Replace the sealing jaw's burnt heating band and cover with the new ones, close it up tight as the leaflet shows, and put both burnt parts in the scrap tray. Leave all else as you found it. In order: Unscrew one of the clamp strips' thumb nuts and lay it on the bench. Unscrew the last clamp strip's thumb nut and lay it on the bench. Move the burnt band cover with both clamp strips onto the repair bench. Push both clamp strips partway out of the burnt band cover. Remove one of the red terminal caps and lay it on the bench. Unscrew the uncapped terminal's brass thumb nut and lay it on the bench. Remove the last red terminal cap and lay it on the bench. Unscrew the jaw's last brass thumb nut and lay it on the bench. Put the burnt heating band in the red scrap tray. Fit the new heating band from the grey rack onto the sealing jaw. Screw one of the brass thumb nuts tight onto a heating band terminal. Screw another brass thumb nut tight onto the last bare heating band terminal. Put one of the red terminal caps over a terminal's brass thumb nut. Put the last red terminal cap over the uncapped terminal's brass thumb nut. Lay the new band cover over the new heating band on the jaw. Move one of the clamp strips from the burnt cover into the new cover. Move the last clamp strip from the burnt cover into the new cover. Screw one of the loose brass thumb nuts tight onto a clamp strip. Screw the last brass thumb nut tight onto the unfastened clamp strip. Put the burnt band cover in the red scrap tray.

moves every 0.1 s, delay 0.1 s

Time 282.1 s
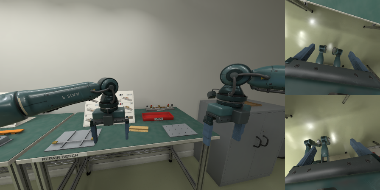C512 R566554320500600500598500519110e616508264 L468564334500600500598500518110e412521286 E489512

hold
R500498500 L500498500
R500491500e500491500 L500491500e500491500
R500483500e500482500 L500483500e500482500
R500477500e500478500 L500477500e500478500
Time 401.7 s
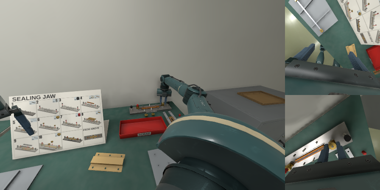C527 R541608420500600500600500501025e559552347 L405558289500600500563500578110e394515215 E449528

R499499501500443501500
R499499501500443501500
R499499501499443501500
R499499501499442501500e499497500
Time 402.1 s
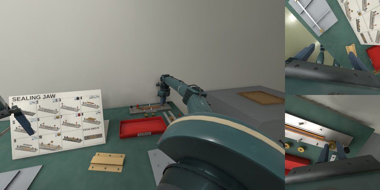C527 R541608420500600500564500577025e559553347 L405558289500600500563500578110e394515215 E449528

R499500501500443501500
R499500500500443501500
R499500500500443500500
R499499500499447500500
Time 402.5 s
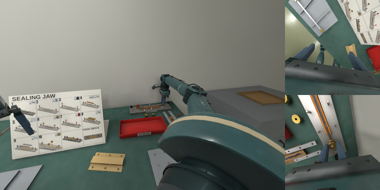C527 R541608420500600500481500598025e559552347 L405558289500600500563500578110e394515215 E449528

R499497500499467500500
R499496500500489501500
hold
R500499500500500500500
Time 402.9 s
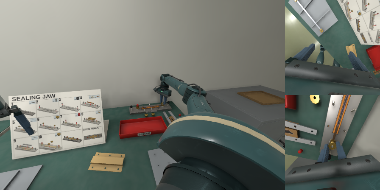C527 R541607420500600500435500576025e559552347 L405558289500600500563500578110e394515215 E449528

hold
hold
R500491500
R500482500500502500500
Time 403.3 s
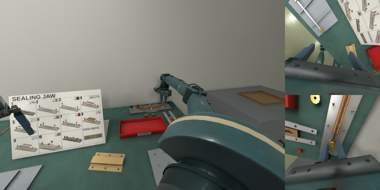C527 R541607420500600500435500576025e559552347 L405558289500600500563500578110e394515215 E449528

R501473499500512500500
R504467498500524500500
R514463493500538500500
R525464488500549500500
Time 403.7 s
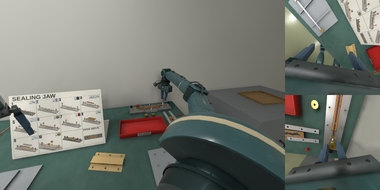C527 R542596420500600500450500587025e559549347 L405558289500600500563500578110e394515215 E449528

R537483483500554500500
R542506480500555499500
R538527482500555499500
R529540485500555500500
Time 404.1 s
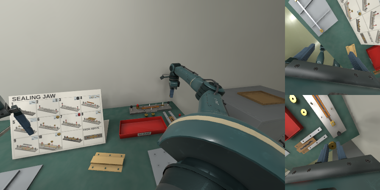C527 R557588413500600500527500596025e573544340 L405558289500600500563500578110e394515215 E449528

R519547490500553500500
R512546494501549500500
R507537497501538500500
R503525499500526500500
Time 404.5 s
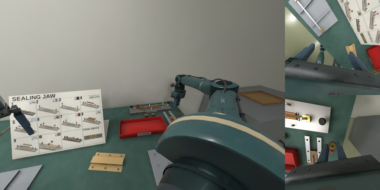C527 R566608408500600500588500547025e580541335 L405558289500600500563500578110e394515215 E449528

R500516500500514500500
R500510500500506500500
R500506499
R500503500
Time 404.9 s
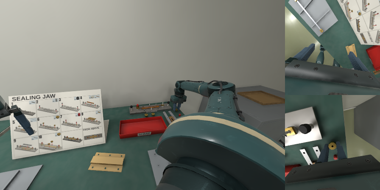C527 R567616408500600500598500522025e578542336 L405558289500600500563500578110e394515215 E449528

R500501500
hold
hold
R500501500500500500510
